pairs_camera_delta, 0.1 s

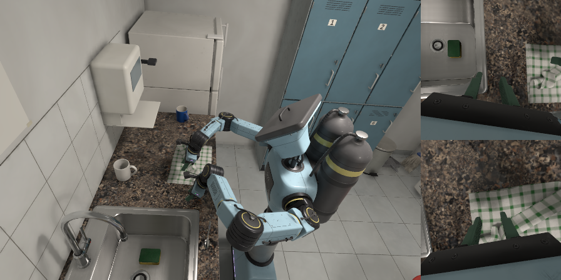R -144 137 1344, -44 68 58, -3 -66 75, 41. L -96 255 1154, -52 57 64, 25 -61 75, 38. Camera 1064, 8 -76 -65

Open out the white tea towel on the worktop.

R: position x=-25 y=+1 z=-3 rotation rx=+0.1 ry=+0.8 rz=+1.0 | L: position x=+0 y=+0 z=+0 rotation rx=+0.0 ry=-0.1 rz=+0.0
